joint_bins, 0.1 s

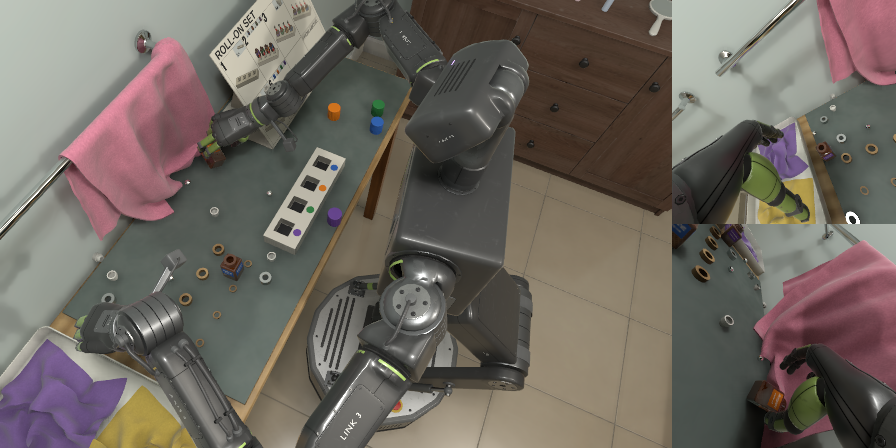R joints 95 54 -118 110 -161 28 -129, 554 -180 877, 48 -9 -87, 62 74 26, 65, tips 15 7 124, 24 87 126, 7 87 125, -10 40 66, -21 39 60. L joints 74 71 -53 111 70 -82 36, 489 342 1030, 0 0 -100, -100 0 0, 96, tips 15 12 123, 21 -106 124, 4 -106 125, -13 -107 122, -28 -104 102. Torso joints 381. Base. Camera 141 491 1836, 7 -49 -87, -97 -25 6

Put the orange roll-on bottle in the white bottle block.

122 129 135 127 132 129 120 173 128 128 128 128 128 128 128 128 128 128 128 128 128 128 128 129 128 128 128 128 127 128 255 128 128 128 128 128 128 128 128 128 128 128 128 128 128 128 127 128 128 128
